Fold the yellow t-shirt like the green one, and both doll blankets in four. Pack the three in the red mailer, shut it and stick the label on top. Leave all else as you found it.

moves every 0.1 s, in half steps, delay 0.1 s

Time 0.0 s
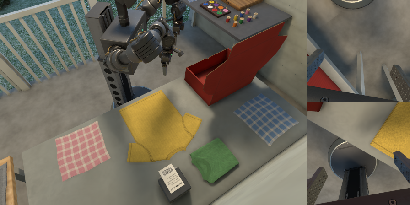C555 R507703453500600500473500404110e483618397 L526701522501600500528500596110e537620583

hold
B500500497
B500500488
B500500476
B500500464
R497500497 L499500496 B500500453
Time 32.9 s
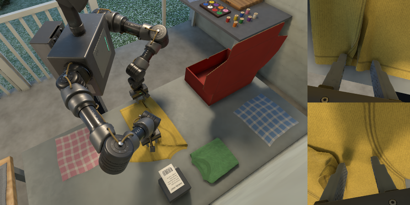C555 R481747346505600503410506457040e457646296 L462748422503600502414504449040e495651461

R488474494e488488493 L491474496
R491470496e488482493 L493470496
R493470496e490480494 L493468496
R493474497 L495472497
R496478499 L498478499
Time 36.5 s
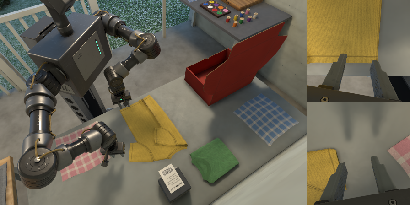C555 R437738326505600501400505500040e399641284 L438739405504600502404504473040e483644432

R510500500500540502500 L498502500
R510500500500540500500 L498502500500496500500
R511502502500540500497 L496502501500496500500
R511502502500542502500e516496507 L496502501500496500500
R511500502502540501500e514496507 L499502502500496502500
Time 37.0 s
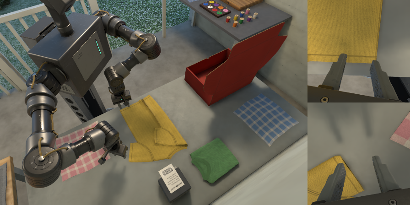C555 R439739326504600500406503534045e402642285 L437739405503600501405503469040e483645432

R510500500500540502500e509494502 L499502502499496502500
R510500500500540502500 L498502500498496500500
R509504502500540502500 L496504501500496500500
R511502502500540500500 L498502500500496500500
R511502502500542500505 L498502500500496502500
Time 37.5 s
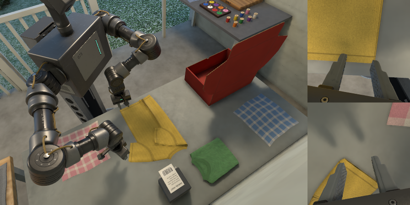C555 R442739326502600500424501565042e406641286 L436740405502600501406502466040e483646433

R511500502500542502500 L499504502499496502500
R509500502500540502500 L499504502
R510502500500540502497 L497504503500496500500
R510502500500540500500 L496502501500496500500
R510502500500540500500 L496502501500496500500
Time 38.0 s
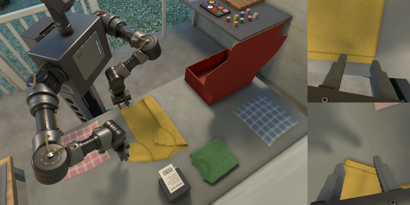C555 R445739326500600500451500587047e408642287 L436741405501600500407501463040e484647433

R509502502500540500500 L498504500500496500500
R511502502500540500500 L498504500500496500500
R511502502500540500500e509496504 L498502500500496500500
R513502501500540500500 L498502500500496500500
R513502501500540500500 L499502502500496500500
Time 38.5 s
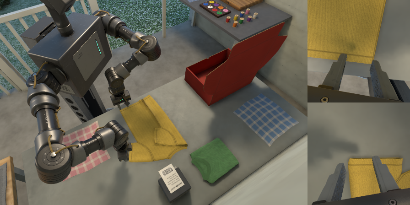C555 R447740326500600500484500599044e410643288 L435741405501600500408501460040e483648433

R511504502500542500500 L499504502500496500500
R510504500500542500500 L499502502500496500500
R510504500500540500500 L496502501500496500500
R511504502500540500500 L496502501500496500500
R511504502500540500500 L498504500500496500500
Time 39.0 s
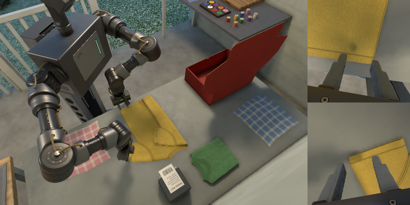C555 R450741326500600500520500598044e412644289 L435742406501600500410501457040e483649433

R511504502500540500500 L499504502500496500500
R513504501500540500500 L499504502500496500500
R511506502500540500500 L499504502500496500500
R511506502500540500500 L498504500500496500500
R508508500500542500500e507502504 L498506500498496500500e500502500
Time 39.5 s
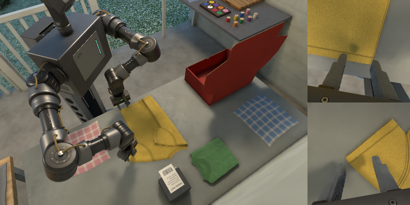C555 R453742327500600500552500585044e413646290 L434743406501600500411501454040e483650432

R508508500500542498500 L498506500498496500500e498506499
R508508500500540498500 L498506500500496500500
R506508501500540500500 L498506500500496500500
R506510501500538500500 L498508500500496500500
R506516501500526500500 L498514500
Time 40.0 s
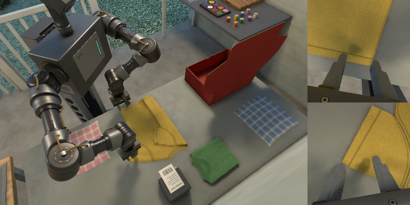C555 R455744327500600500579500562044e414648291 L434744406500600500413500451040e483651432

R506520501500514500500 L498520500
R504520501 L498520500
R502518500 L500518500
R500510500 L500510500
L500504500
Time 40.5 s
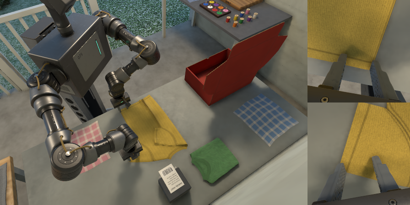C555 R456749327500600500586500551044e416651292 L434749406500600500414500450040e482655432

hold
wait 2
R500502500 L500502500
R500504500 L500504500
R500506500 L500506500
R500506502 L500508502
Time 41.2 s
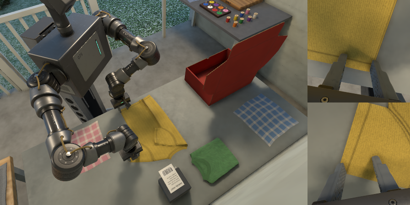C555 R456750327500600500586500551044e416652292 L434750406500600500414500450040e482656432

R500506502 L500508502
R500506500 L500508500
R500506500
hold
hold
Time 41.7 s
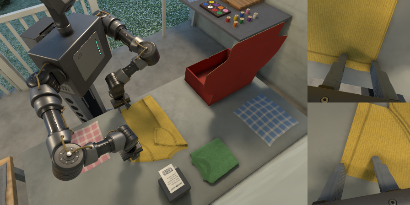C555 R456750327500600500586500551044e416652292 L434750406501600500414501450040e482656432

R500506500500502500494 L500506500500500502494
R502506501 L500506502
R505506503500500500493 L502506501500500502490
R507504503
R507504503500500500495 L502506500498500500494
R507506503
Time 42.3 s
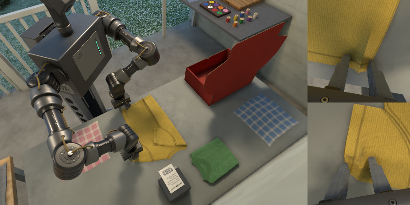C555 R457750327500600500586500551032e417652292 L434750406501600500414501450030e482656432

R507506503500500500494 L500504502500500502495
R507506504 L502506501500500502500
R507504504502500500494 L502506500500500502495
hold
R505506503500500500495 L500506500500500500495
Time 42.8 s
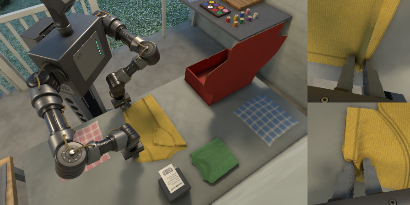C555 R458750328500600500586500551015e418652293 L434750406500600500414501450015e482656433

R507506503
R507506503500500500496 L502506501498500500497
R507506503
R507504503
R507506504 L502506501
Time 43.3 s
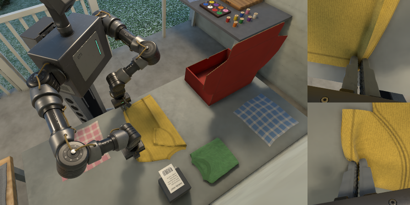C555 R459750329500600500586500551005e419652294 L434750407500600500414500450005e483656433

hold
R505504503
hold
hold
R502506500
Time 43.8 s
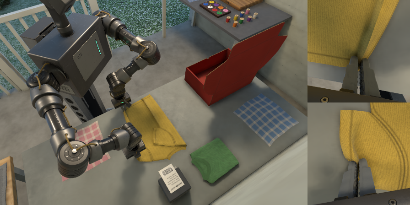C555 R460750329500600500586500551005e420652294 L434750407500600500414500450005e483656433

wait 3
R502494501498500500500 L502502501500500502500
R504482501496500501500 L504498501499500504500
R509466504495500503500 L505492503497500507500
R512454507495500503500 L505486503494500510500
R517448512493500504500e532452521 L503484503494500510500
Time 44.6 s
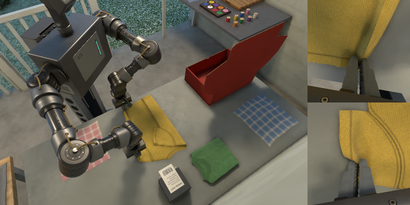C555 R461747329499600498586502551005e421650295 L435750407498600499414498450005e485656435

R520452514493500504500e537442526 L505484503494500510500
R526454514493500506500e540448532 L505486503496500509500
R528458516495500505500e539454536 L507486504496500507500
R533460519495500503500e540454540 L510486506496500507500
R536464520495500503500e541454544 L510488506494500508500
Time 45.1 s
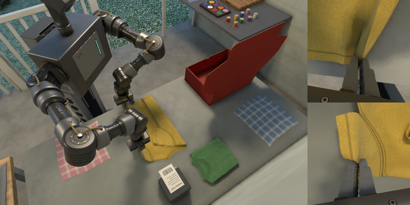C555 R466735333496600493586507550005e430639302 L436746408490599495414489450005e490655442

R536468522493500504500e542460548 L510490506494500510500
R540472523493500504500e543464552 L510492506496500509500
R543478525495500503500e541472552 L510492506496500509500
R545482526495500503500 L510494506496500507500
R543490525495498503500 L512496507496500507500
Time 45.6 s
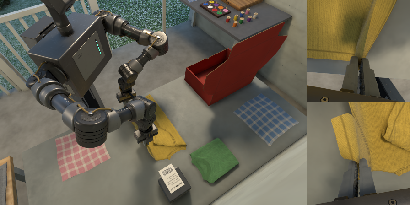C555 R476728338493599488586512550005e440629314 L439743409483598490415480451005e496654451

R545494526495498503500 L512496506496500509500
R545502526495500503500 L512498507496500509500
R548506528493500504500 L512500507496500509500
R545512526493500504500 L510502508494500508500
R545514526493498504500 L512504506494500508500
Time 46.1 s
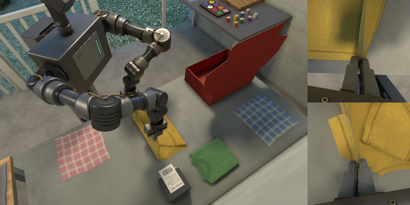C555 R487727345490598483585518549005e450629327 L441742411476596487417473452005e500656460

R540522523 L510506506496500509500
R538528524494498501500 L510508506496500509500
R536532520493500504500 L510508506496498509500
R536534520493500504500 L509510504494498508500
R531540517493500504500 L507510504494500508500
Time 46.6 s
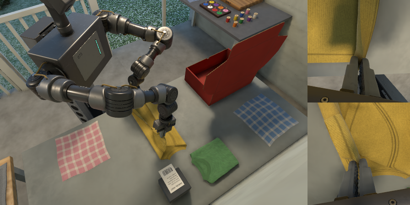C555 R497732351487597478584523549005e458636344 L444744412469594483419465453005e502660469

R526546514493498504500 L507512504494500510500
R521548512493498504500 L505512503494500510500
R517548510492498502500 L505514503494500510500
R512540507494498501500 L502510501496500509500
R507530504496500501500 L500508502497500507500
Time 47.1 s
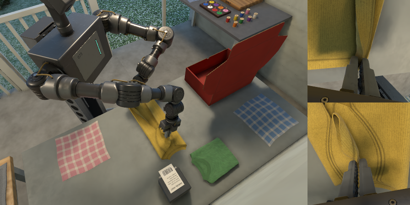C555 R503744354483594472583529548004e462649361 L446747413462590478422456455005e504665478

R502516500498500500500
hold
R500500498
L500502500
hold
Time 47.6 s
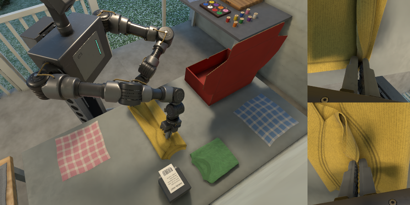C555 R504747355483594470582530548005e463654366 L446748413460589477424453455005e504666480

hold
hold
R500500500500500498500 L500500500501500498500
R502498501501500496508 L502498501504500493508
R504498501504500493500 L505498503507500486500
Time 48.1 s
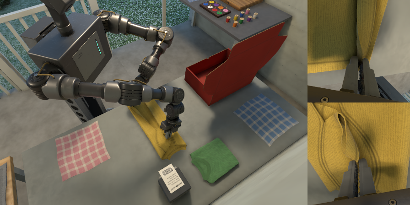C555 R504747355483594470582530548005e463654365 L446748413460589477423454455005e504666479

R505496503506500490513 L505498503510500483514
R507498504506500490500 L505498503510500481500
R510496506506500490509 L509498504510500481509
R510498508506500490500 L510498506510500481500
R512498509506500488506 L510500506512500481506
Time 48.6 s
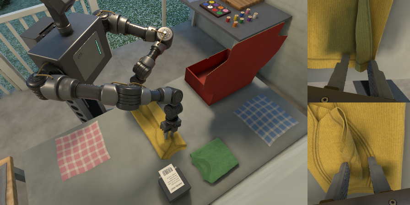C555 R506747356491596474584521549031e462650358 L448747414474595485418470452031e503661471

R512500509506500488500 L512500507512500481500
R513500511507500486500 L514500507512500481500
R516502515508500482500 L516500509512500481500
R521502520507498478503 L521500510512500479503
R521502522504498483500 L523502509509500484500
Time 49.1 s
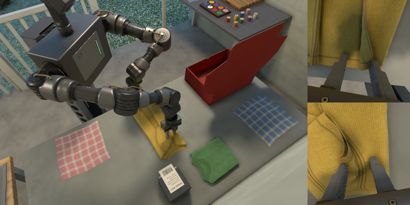C555 R510747359503598480586508550040e461648351 L451747416490599494414488450040e500656460

R520500524504500489500 L521500510506500490500
R520500524 L519500510503500495500
R522500524501500498500 L517500510
R520500522 L516500509
R516500517 L514500507
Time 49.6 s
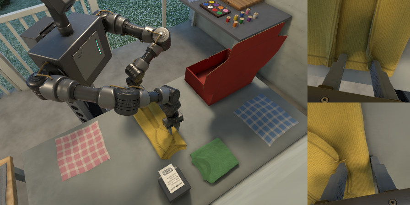C555 R515747365510598482586500551040e461649352 L456748418497600498414496449040e499653457

R513500511 L512500506
R508500508 L512500506
R505496505 L512496506
R503490503 L509490504
R504484501 L507484504
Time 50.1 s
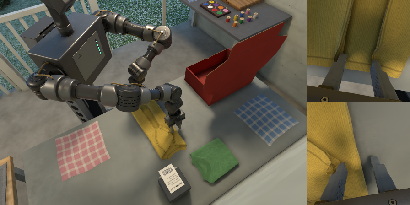C555 R517747367510598482586500551040e462650357 L459747420497600498414496449040e500653460

R502480501 L507480503
R502476501 L507476503e503470503
R502472501 L507472503e503466503
R502470501 L507468503e503470505
R500470500 L504468501
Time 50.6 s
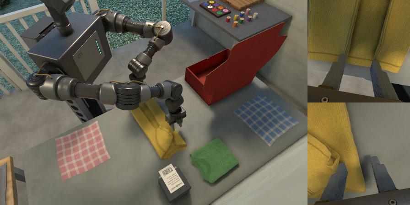C555 R518741368510598482586500551040e462646357 L461742420497600498414496449040e501647462

R500472500 L504470499
R498480500 L502480500
R500488500 L500488500
hold
hold
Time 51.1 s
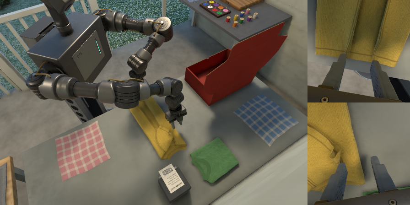C555 R518736368510598482586500551040e462642356 L462736421497600498414496449040e501642463

hold
R497498505500506500500 L508498500500494500500
R494496508502512500500 L519496502500484502500
R491494512506520499500 L533494502500474502500
R490492517506524501500 L542494505500466502500
R488492517506528501500 L546494504502464501500
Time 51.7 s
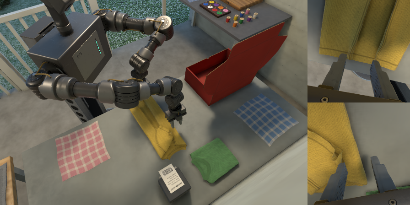C555 R517735369509598483590499544040e461642355 L465735421496600498419496441040e503642466

R486492520508528500504 L548494505502462501505
R486492518508528498500 L548494503500462502500
R486492518508528498500 L548494503500460502500
R488492519508528500500e499496494 L546494504500462502497
R488492519508528500500e499486496 L546494506500462502500
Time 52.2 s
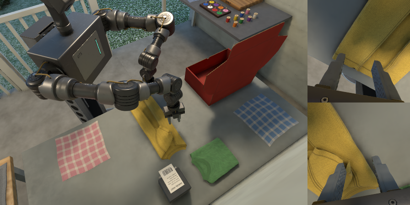C555 R514733373506599487598496521044e461642354 L477734422495600497442495418045e505641474

R488490519506528501500 L548494503500462502500
R488490517506530501500 L548492503500462502500
R486492518508530500500e498492490 L546494504502462501500
R488492517508528498500e496484491 L546494504502462501500
R488490517508528498500 L546494504500462502500e502494518
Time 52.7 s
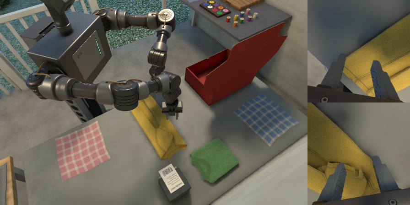C555 R511731378504600493600496496044e461640353 L489732423494600496472495404042e506641480

R486492520508528500500 L546494506500462502504
R490488519508528500500 L550490503500462502500
R488494519508528500500 L548496503500462502500
R488492519508528500500 L548494503500462502500
R488492519508528500500e497498486 L548494505502462501500
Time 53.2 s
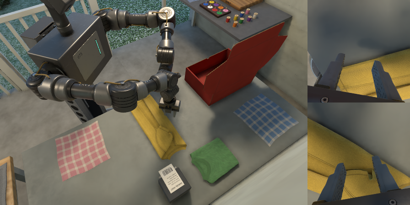C555 R508729383504600498596496471044e460639350 L501731423494600495505495400046e507640484

R488492519508528500500e496488491 L546494504502462501500
R488490519508528500500e496484493 L546494502500462500500
R488492517506528501500e495490489 L546494504500462502503
R490488519506528499500 L548490503500462502500e500488502
R489494515506522499500 L540496503500468502500e500486498
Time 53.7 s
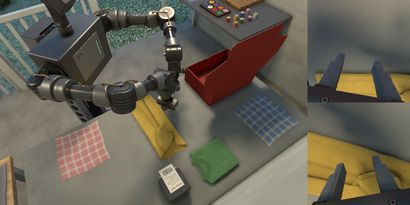C555 R505727387504600504586499449044e459637347 L513729424494600493537496407046e507641486

R492494510506516501500 L529496501500478500496e499482496
L515498501502488500500e499490494
R499498502502504500500
hold
hold
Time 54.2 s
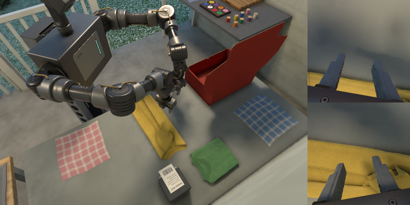C555 R504726390505600507579501438044e458637345 L519729425494600493553498415045e507638485

R500500500
hold
hold
B501500496
B505500484
R500500500 B510500467
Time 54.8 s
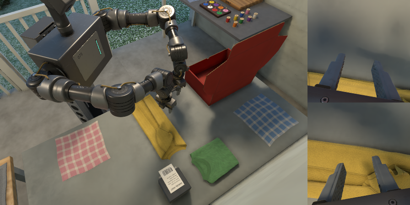C555 R503726389505600507578500438044e458637345 L519728424494600493552497415045e507638484

R501502494 L501500494 B515499452
B518499443
L501500494 B520499435
L500500498 B521499433
R498498500 B519499437
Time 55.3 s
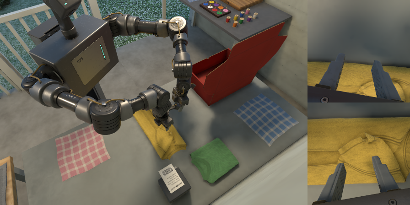C555 R498726359506600506564500423044e446637327 L520729390493600495534497406045e520638456

B517499444
B513499456
B508500471
R501498506 L499498506498500500500
hold
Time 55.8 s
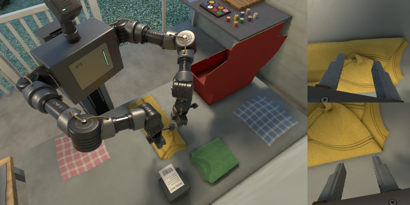C555 R490726337507600505551501414044e432637313 L517729364492600496518498402045e527638426

L502498508
R500500502
hold
hold
hold
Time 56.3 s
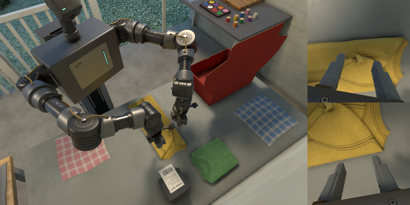C555 R490726338507600505551500414044e432637313 L517729365492600495518497402045e528638426

hold
hold
hold
L500500498
R501504498 L502502491500496500500
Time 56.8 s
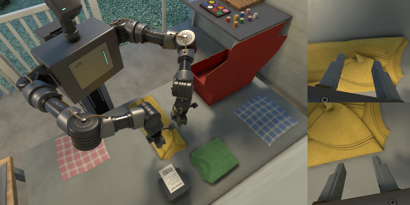C555 R490726338507600505551500414044e431637313 L517729365492600495518497402045e528638426

R503510493 L507506484500492500500
R504518489 L512512473500488502500
R505522486 L516518463502484501500
R505526486 L516522461502482501500
R505528486501500498500 L514522464500482500500
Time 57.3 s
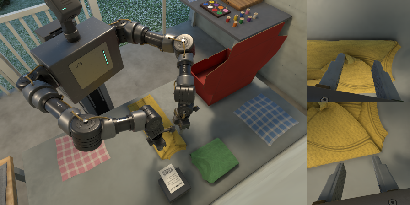C555 R491730336507600505551500414044e432639313 L519731359491600496527498404045e525641421

R504528489 L512524471500482500500
R504530491 L510524473500482500500
R503532493 L509528475500482502500
R503532493 L509530477500482502500
R503534493500502498500 L508530482502482501500
